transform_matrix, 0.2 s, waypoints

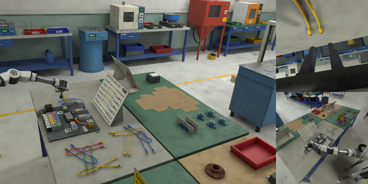R 839 469 78, -4 79 -62, -100 -5 0, 28. Base. Camera 759 -1545 1003, 34 84 -43, 93 -35 5
matrix: 0.032 -0.999 -0.037 0.839 -0.615 -0.049 0.787 0.469 -0.788 -0.003 -0.616 0.078; gripper: 0.028
base: 0.000 0.000 0.000

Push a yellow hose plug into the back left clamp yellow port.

matrix: 0.033 -0.999 -0.035 0.838 -0.612 -0.048 0.790 0.486 -0.790 -0.005 -0.613 0.045
